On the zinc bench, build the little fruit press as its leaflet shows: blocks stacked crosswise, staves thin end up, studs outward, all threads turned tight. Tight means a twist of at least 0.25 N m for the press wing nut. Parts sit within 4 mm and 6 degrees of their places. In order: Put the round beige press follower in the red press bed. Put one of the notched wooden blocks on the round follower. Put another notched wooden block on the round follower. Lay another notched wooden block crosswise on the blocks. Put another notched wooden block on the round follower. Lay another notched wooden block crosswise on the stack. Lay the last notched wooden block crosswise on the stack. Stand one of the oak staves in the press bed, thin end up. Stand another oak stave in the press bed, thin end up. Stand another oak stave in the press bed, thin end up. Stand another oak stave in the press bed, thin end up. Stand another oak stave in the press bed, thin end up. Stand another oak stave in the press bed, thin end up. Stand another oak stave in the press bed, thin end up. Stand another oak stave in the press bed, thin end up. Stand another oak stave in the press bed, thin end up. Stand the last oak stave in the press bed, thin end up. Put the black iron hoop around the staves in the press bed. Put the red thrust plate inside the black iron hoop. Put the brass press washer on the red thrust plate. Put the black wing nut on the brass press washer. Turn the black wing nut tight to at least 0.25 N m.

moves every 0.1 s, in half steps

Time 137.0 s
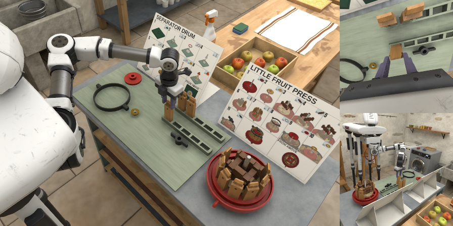C549 R502702437500600500571500430037e412636437

hold
R501500498500500500463
hold
R500500500
hold
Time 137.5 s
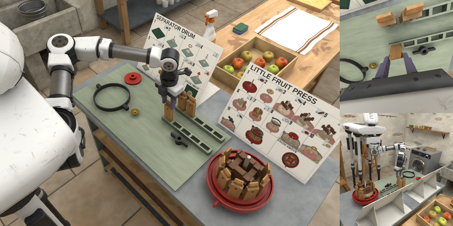C549 R502702437500600500571500430032e412636437

hold
hold
R500490500
R500470500
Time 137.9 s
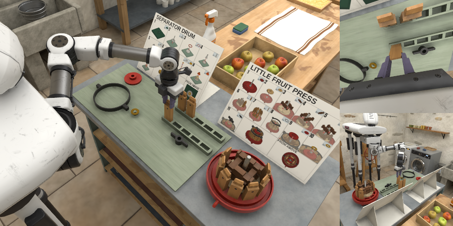C549 R502700437500600500571500430029e412636437

R502448497500502500500
R510434493500508500500
R531434478500528500500
R564444460500558500500
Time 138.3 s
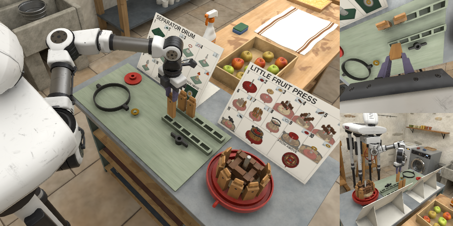C549 R507687434500600500560500420029e414630436

R588458448499580502500
R597472445499590502500
R601484447500592500500
R601490450501592498500
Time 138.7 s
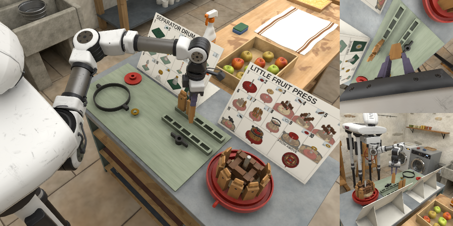C549 R527682422500600500499500400029e435631437

R602494448500592500500
R602496445500592500500
R595498438498592499500
R587498432500592497500
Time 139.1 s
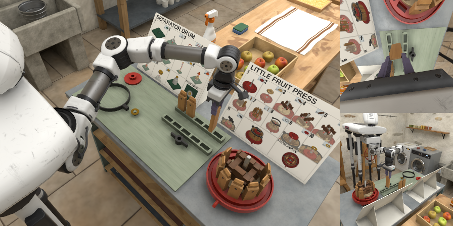C549 R548681410499600499436499423029e458634433

R578500421500594497500
R569502409500594500500
R556506402500582500500
R545512404500560500500
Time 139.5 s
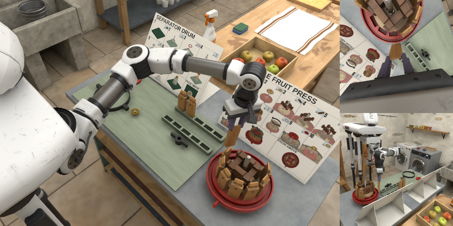C549 R562682390500600500403500475029e476636424

R530520425500536500500
R514528461498516499500
R504524488e503522502
R500512500
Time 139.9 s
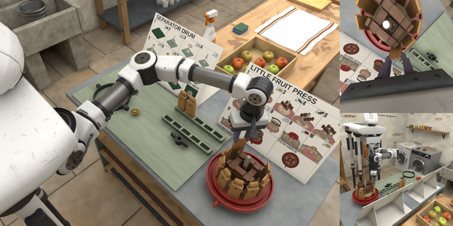C549 R564687383500600499401500486029e482639420

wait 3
R500500500
hold
hold
R498502499
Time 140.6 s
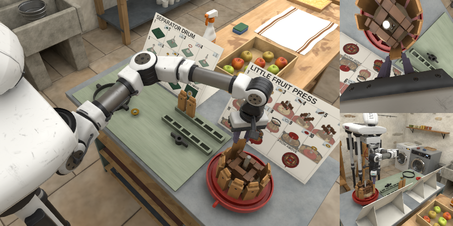C549 R564687383500600499401500486029e482640420

R497506500
R499508502500500497500
R500510500
R500510500
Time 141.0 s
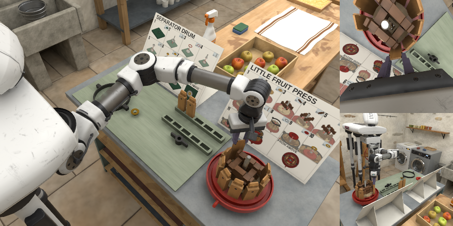C549 R564689383501600499401501486029e482641421

R500510500
R500510500
R500512500
R500512500
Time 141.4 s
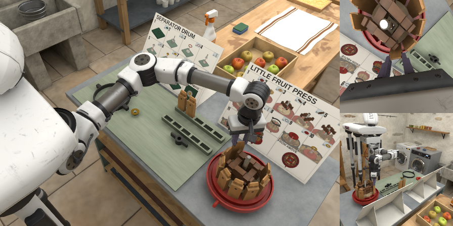C549 R564691383501600499401501486029e482642421

R500510500
R500510500
R500510500
R500510500
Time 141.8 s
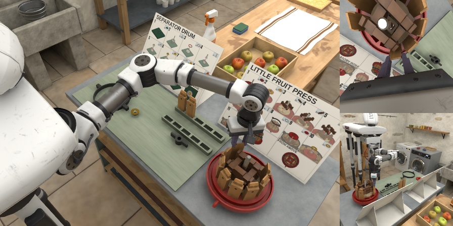C549 R564693383501600499401501486029e482643422

R500510500
R500510500
R500510500
R500508500
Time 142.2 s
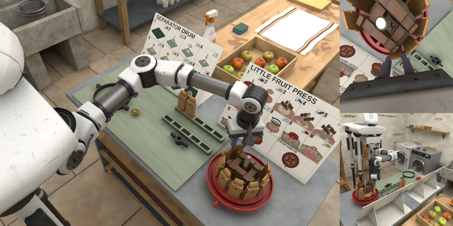C549 R564696383501600499401501486029e482644422

hold
hold
R500502500500500500510
R500502500500500500508
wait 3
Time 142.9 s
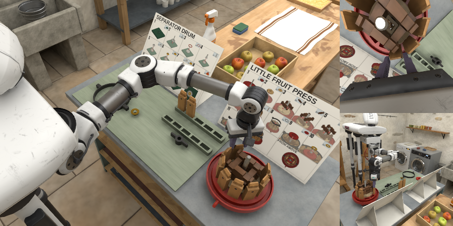C549 R564696383501600499401501486037e482644422

hold
R500488500
R500470500
R494456508
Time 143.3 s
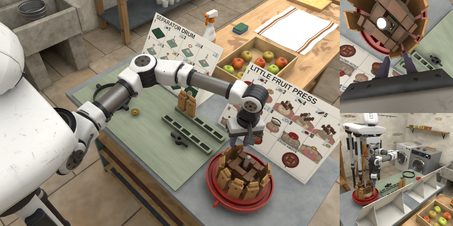C549 R564693383501600499401501486037e482643422

R485450524500504500500
R467458552500518500500
R447474583502534501500
R435488603500546503500
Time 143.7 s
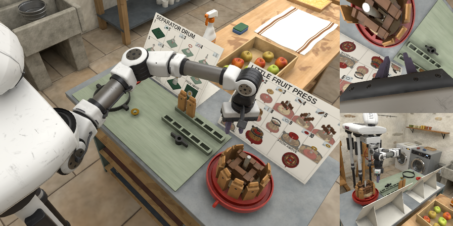C549 R559685391501600499400501495037e473639427

R430494610500552503500
R430498610500554500500
R431500608500554500500
R430504610502554501500
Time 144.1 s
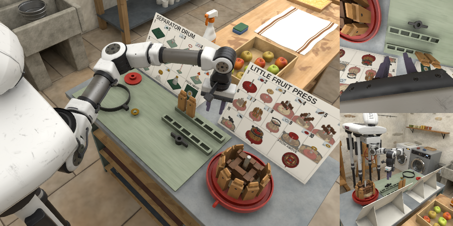C549 R545684414501600499405501532037e455642436

R431508611502554501500e423502521
R435516603502548501500e425494515
R440524592502540501500e437502511
R458536568500526500500e454516509
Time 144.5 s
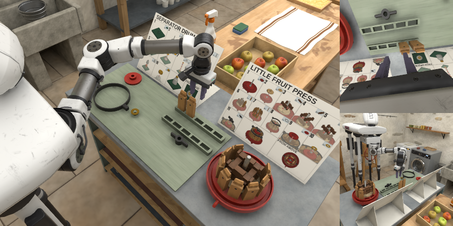C549 R529687439501600500425501567037e439642439

R480548535500512500500
R494550508
R501544498
R501538498
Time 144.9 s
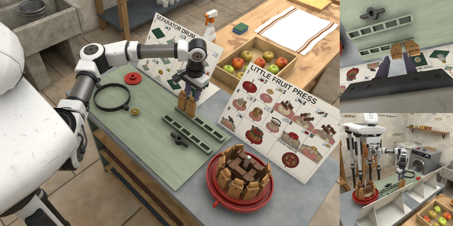C549 R527697443501600500429501570037e436647440

R500532500
R500522500
R500510500
hold
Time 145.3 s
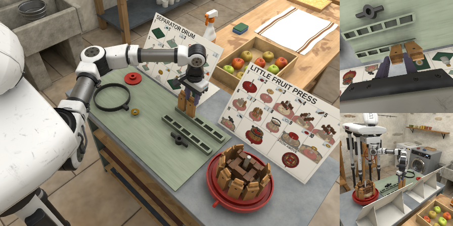C549 R527702443501600500429501570037e436650440

hold
hold
hold
R500500500500500500463
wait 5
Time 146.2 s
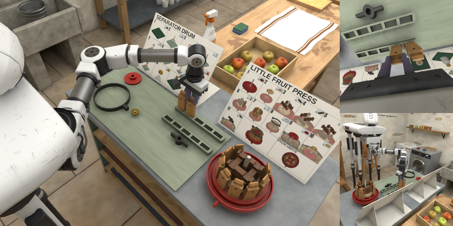C549 R527702443501600500429501570029e436650440

R500490500
R500470500
R502450497500498500500
R507436490500494500500
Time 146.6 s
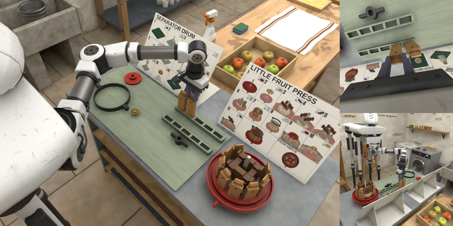C549 R527698443501600500429501570029e436647440

R525436476500476500500
R547444455500446500500
R566460440500424500500
R573474437500414500500
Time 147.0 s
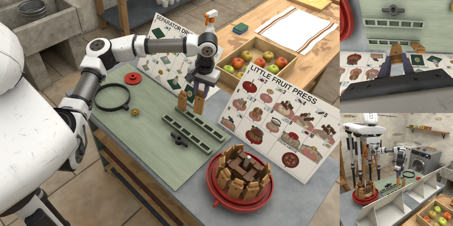C549 R536685434500600500409500542029e445639438

R574482440500410500500
R574488443500408500500
R577492442501410498500
R578494441501410498500
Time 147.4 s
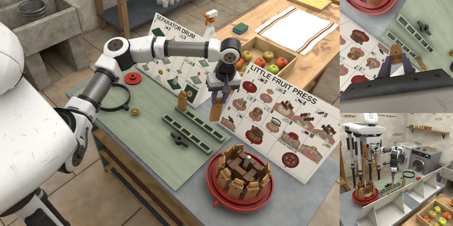C549 R551682422500600500403500477029e462635431

R576494439501410498500
R575496438501410498500
R570498437501410498500
R567498432501410498500
